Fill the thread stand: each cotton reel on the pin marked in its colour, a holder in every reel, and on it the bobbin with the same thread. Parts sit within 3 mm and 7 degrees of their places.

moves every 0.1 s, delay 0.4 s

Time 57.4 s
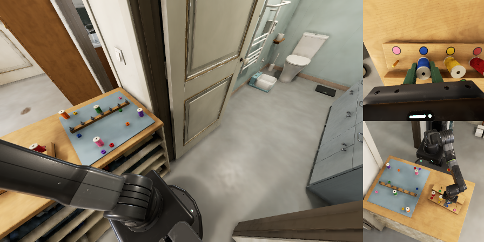C548 R303632304501600500574500567029e384536280 E455548

hold
R501499500500501500515
hold
hold
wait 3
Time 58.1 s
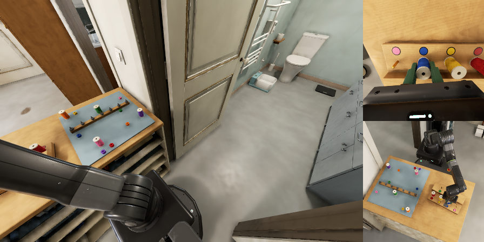C548 R303632304501600500575500567029e384537280 E455548

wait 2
R502493500
R502485500500500501505
R502476499
R504471499
R512469503
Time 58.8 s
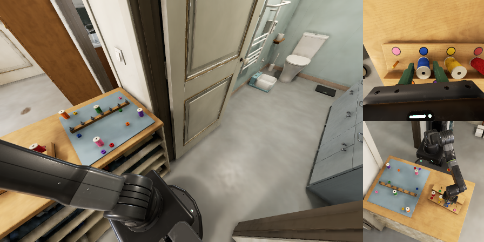C548 R303631304501600500575500567044e384536280 E455548

R522470508500500500497
R533481512
R541494515
R544501516500500499507
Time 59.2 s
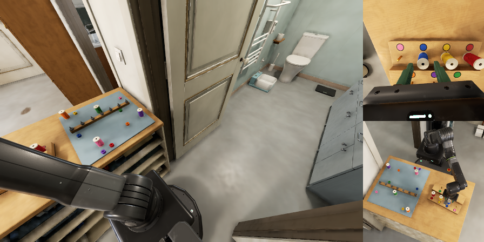C548 R305620304500600500575500567049e389532279 E455548

R545502515
R546503515
R547503515
R546503516
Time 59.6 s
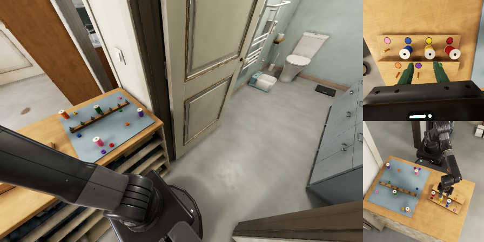C548 R320616310500600500575500567046e401523281 E455548

R544503516
R545503517
R546504518
R546504517
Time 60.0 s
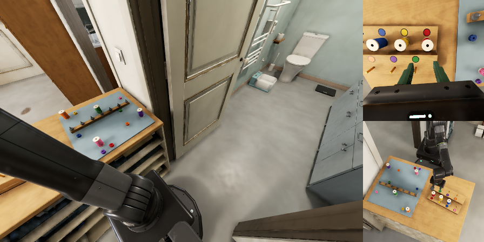C548 R340618316500600500575500567046e414516283 E455548

R546504514
R545504514
R544503515
R541503514
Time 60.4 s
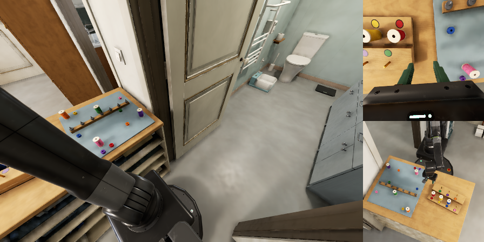C548 R359620324500600500575500567046e426512283 E455548

R538502512
R533503511501500500500
R529504511
R524503510
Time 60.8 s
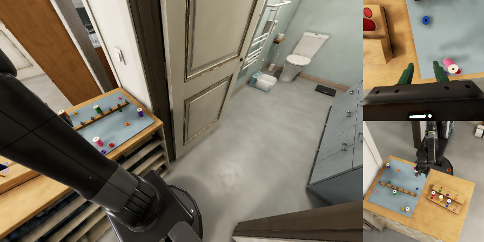C548 R378621330500600500575500567046e436509283 E455548

R520502508
R515502505
R510501503
R506500501
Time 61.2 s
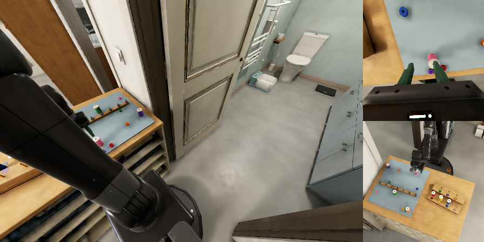C548 R390623335499600500574500567046e442508283 E455548

R502500500
hold
R500500500
hold
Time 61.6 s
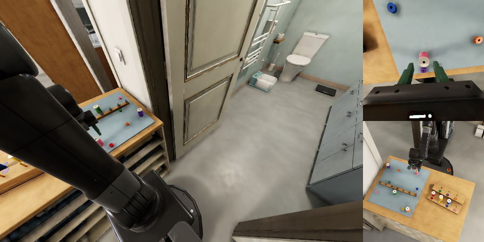C548 R395623336500600500575500567046e444507282 E455548

hold
R500500500
hold
hold
R500500500
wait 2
R500505499
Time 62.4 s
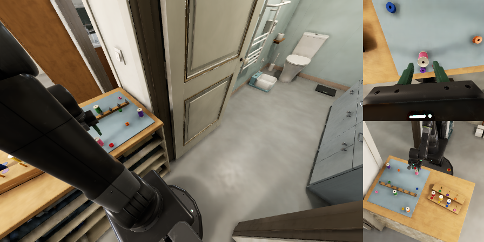C548 R395624336500600500575500567046e443507283 E455548

R501512499
R500517500
R500519501
R500519500
R500517499
R499512500
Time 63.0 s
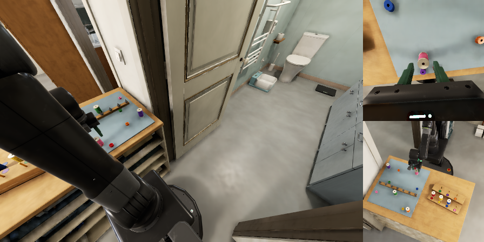C548 R395628336500600500575500567046e440508285 E455548

R499508500
R500504500
hold
hold
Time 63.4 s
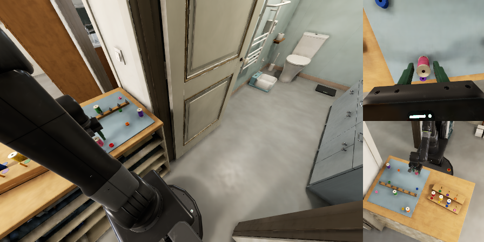C548 R394635336500600500575500567046e435510288 E455548

R501499499499500500460
R501499499499500500460
R500500500500500500460
R500500500501500500460
R500500500500500500490
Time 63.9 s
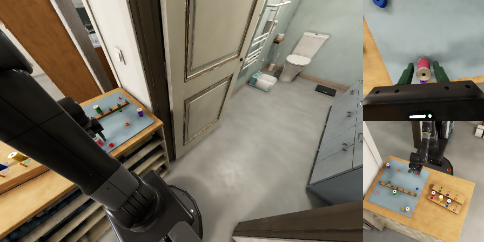C548 R394637336500600500575500567046e435510289 E455548

R501500500500500500490
R501500500500500500490
hold
hold
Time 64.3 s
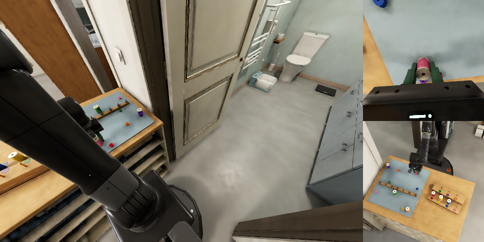C548 R394636336500600500575500567029e435510289 E455548

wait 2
R501493500
R501484500
R501474500
R500467500
R496461499
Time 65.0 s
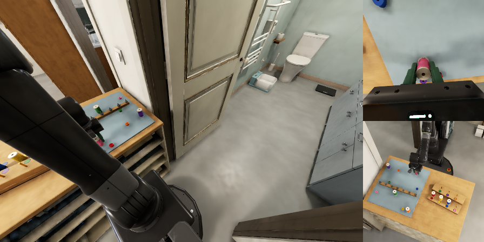C548 R395636336500600500575500567029e435510288 E455548

R489459497
R474467491
R460480485
R453492481
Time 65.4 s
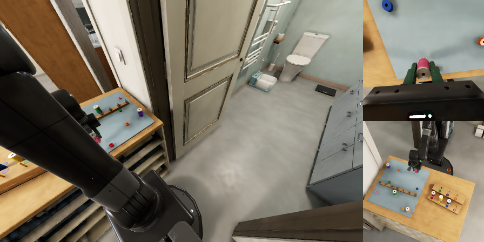C548 R394622337500600500575500567029e443507282 E455548

R453498479
R454499480
R454499481
R454499482
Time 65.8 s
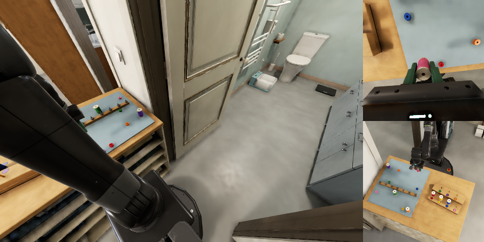C548 R381612332501600500575499567029e441508281 E455548

R454500482
R453500480
R453500477
R455500477
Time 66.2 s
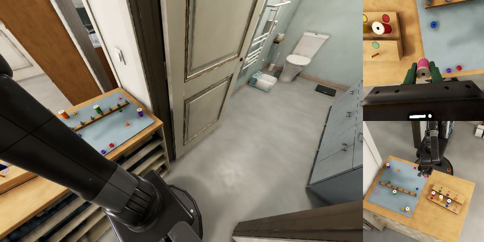C548 R361612324501600500575499567029e429510282 E455548

R457500478
R457500480
R455499481
R454499481
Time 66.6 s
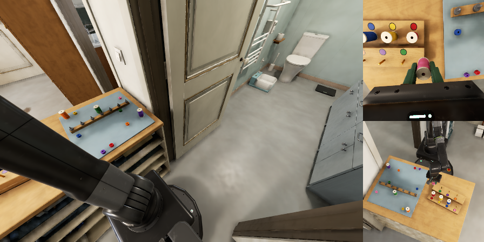C548 R341612315501600500575499567029e416515281 E455548

R455499481
R456500481
R456502482
R458502483
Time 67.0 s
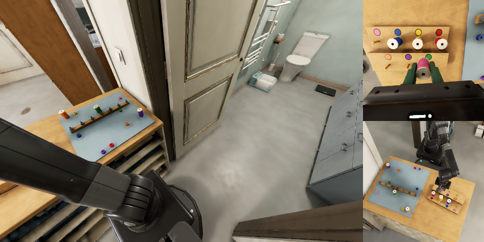C548 R321612306501600500575500567029e401523279 E455548

R463503484
R471508487
R480515492
R490518495
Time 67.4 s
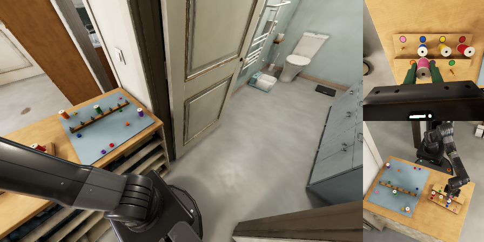C548 R301613298501600500575500567029e387534276 E455548

R497517498
R500514499
R501510500
R501504500
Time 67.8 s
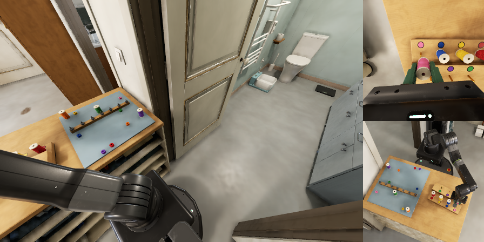C548 R290618294501600500575500567029e378542275 E455548

hold
hold
hold
hold
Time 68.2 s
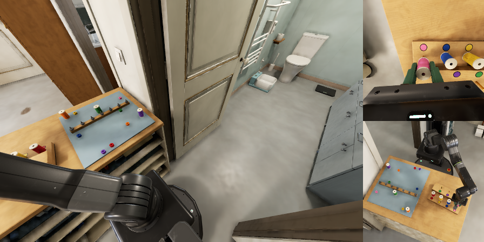C548 R289623293500600500575500567029e377543275 E455548

R502498500
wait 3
R502500501
R501501502
R501501501
R501502500
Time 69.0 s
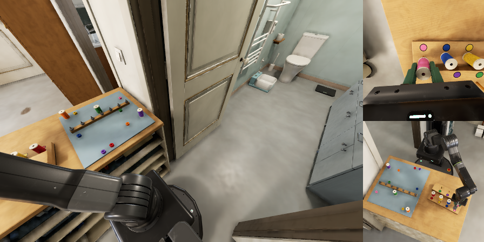C548 R289623293500600500575500567029e377543275 E455548

R501502500
R501502501
R501502500
R502503500
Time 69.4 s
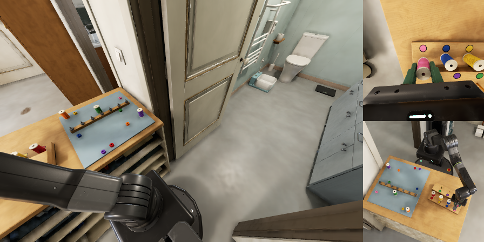C548 R289624294500600500575500567029e377544275 E455548

R501505500
R500506500
R501507500
R502507500
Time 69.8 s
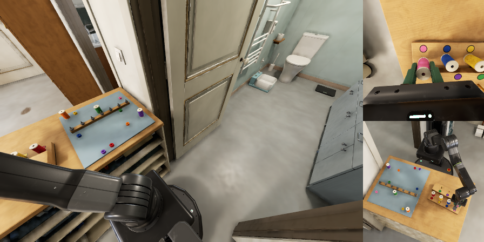C548 R289626294500600500575500567029e377544275 E455548

R501507500
R501508500
R501507500
R501505500
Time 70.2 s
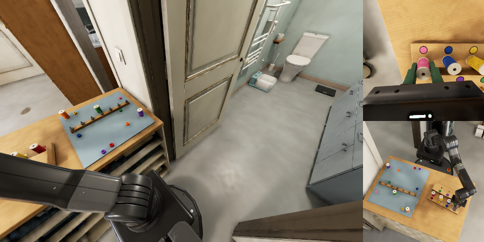C548 R289629294500600500575500567029e376545275 E455548

R501503500
R502501501
hold
hold
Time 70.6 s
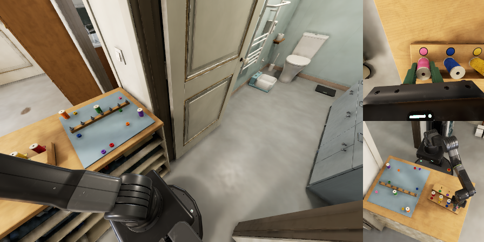C548 R289632294500600500575500567029e375546275 E455548

R501499500500500500515
hold
hold
hold
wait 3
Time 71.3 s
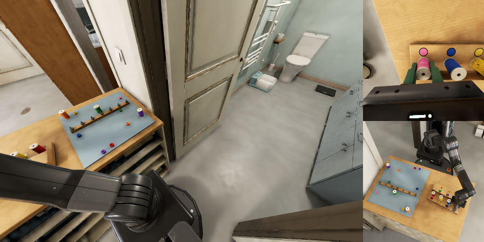C548 R289633294500600499575500567029e375546275 E455548

hold
R502492500
R502485501
R502475500500500500505
R502470499
R506466505
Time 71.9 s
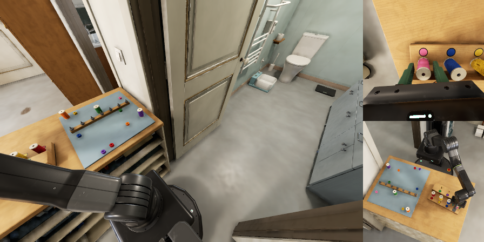C548 R289633294500600500575500567044e375546275 E455548

R512468515
R521480527500500500497
R528495534
R530502537
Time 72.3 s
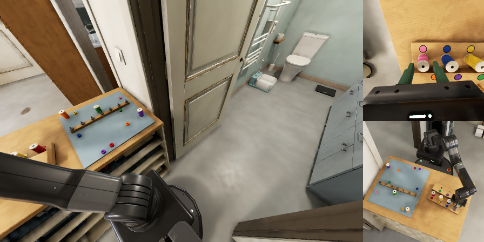C548 R289622294500600500574500567049e378542275 E455548

R529502538
R529502539
R530502540
R531501539
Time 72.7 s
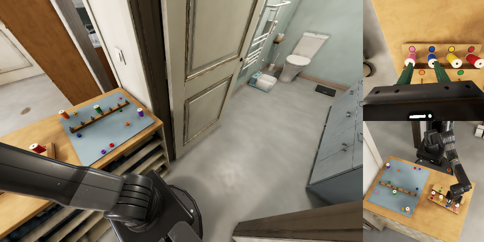C548 R298616306500600500575500567049e385535281 E455548

R531501539
R531502539
R531503539
R531503539501500500500
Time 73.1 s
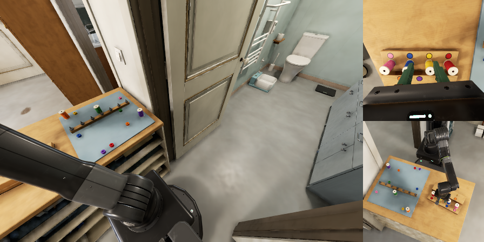C548 R310617323500600499574500567046e392530289 E455548

R531503540
R531502539
R530502537
R528502536
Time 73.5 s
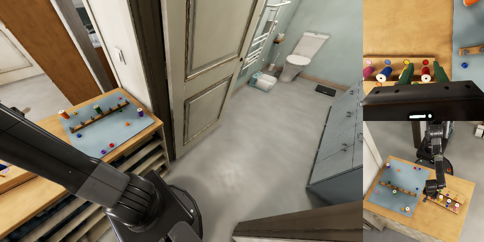C548 R324618339500600499575500567046e398528296 E455548

R528503536
R528503536500500500500
R529502536
R529502535
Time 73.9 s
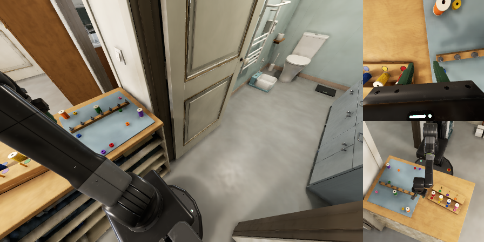C548 R336620356500600500574500567046e403527303 E455548

R529502535
R528502534
R526502532
R522502529
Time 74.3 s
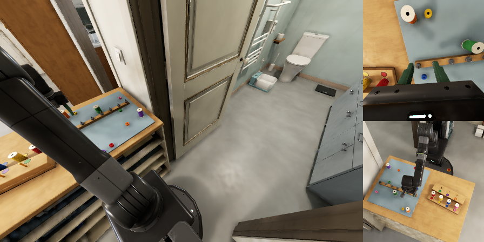C548 R348621372500600500574500567046e407527310 E455548

R518501526
R516501521
R514501517
R510501512
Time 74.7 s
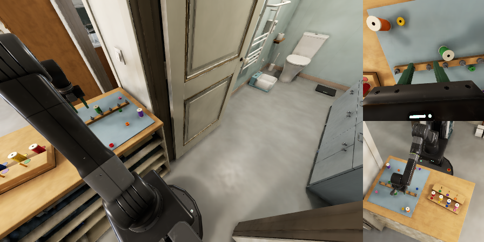C548 R359622386500600500574500567046e410529318 E455548

R507501507
R504500503
hold
hold
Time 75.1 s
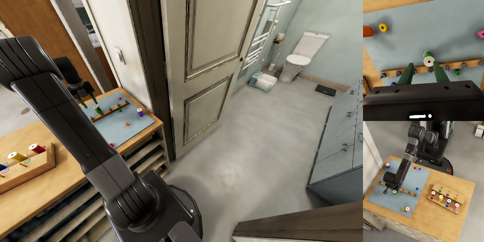C548 R366623395500600500574500567046e412531323 E455548

hold
hold
hold
R499500498
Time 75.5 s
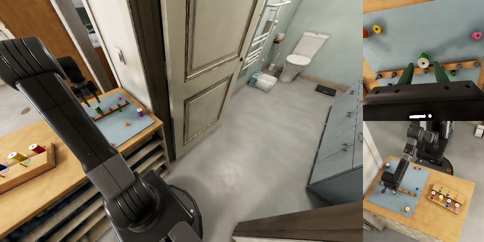C548 R367624397500600500574500567046e412531323 E455548

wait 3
R501504499
R502510499
R502516499
R501518499
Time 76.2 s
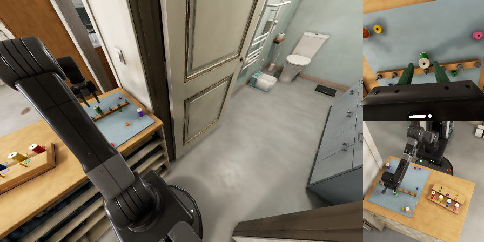C548 R367624396500600500574500567046e412531323 E455548

R501517500
R502515500
R502512500
R502508499
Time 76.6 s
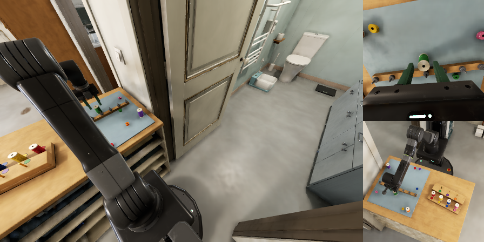C548 R367630396500600500574500567046e411533324 E455548

hold
hold
R500499500501500500460
R500499500501500500460
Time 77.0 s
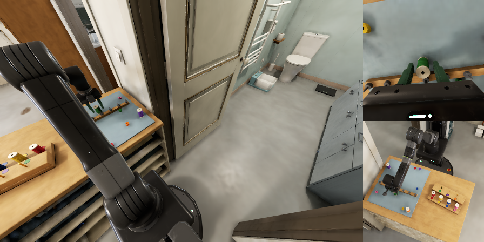C548 R368636396500600500574500567046e410534326 E455548

R500499499500500500460
hold
R501500499500500500468
hold
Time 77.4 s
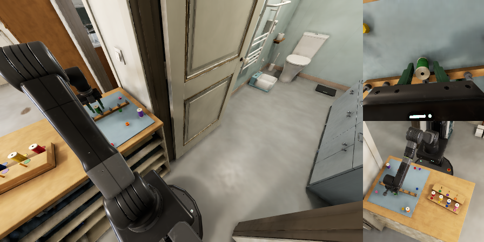C548 R368636397500600501574500567046e410534326 E455548

hold
hold
hold
hold
R501493500
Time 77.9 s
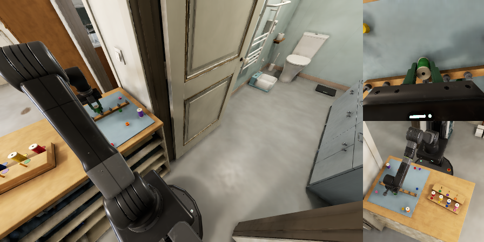C548 R368636397500600500574500567029e409534326 E455548

R501484500
R501474499
R501467498
R500460497
R498455495
R496459484
R493467471
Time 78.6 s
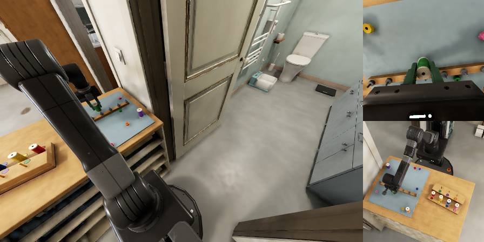C548 R368628397500600501574500567029e412531323 E455548

R489480461
R485492456
R483499453
R483500453
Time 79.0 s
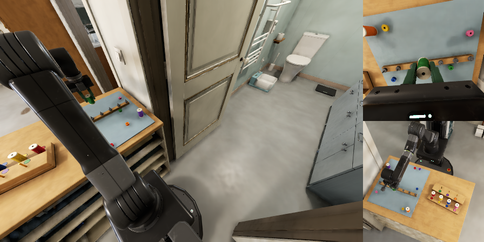C548 R366611392500600501574500567029e415525315 E455548

R484499453
R485499454
R486499454
R487499454
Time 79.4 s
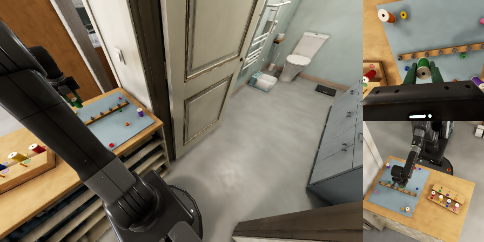C548 R360608373500600501574499567029e417520304 E455548

R487499455
R487499455
R485500454
R483499452
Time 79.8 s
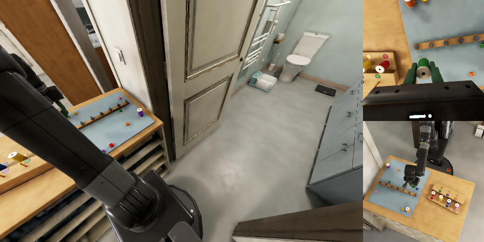C548 R353608353500600501574499567029e418516295 E455548

R483499451
R484500453
R485500457
R486500462
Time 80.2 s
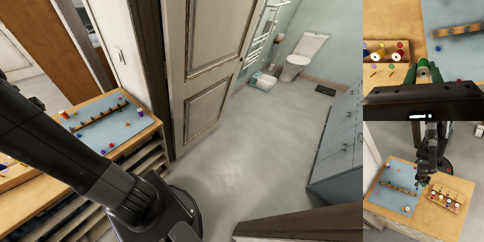C548 R346608334500600501574499567029e419515287 E455548

R489504468
R492508474
R495512482
R497514489
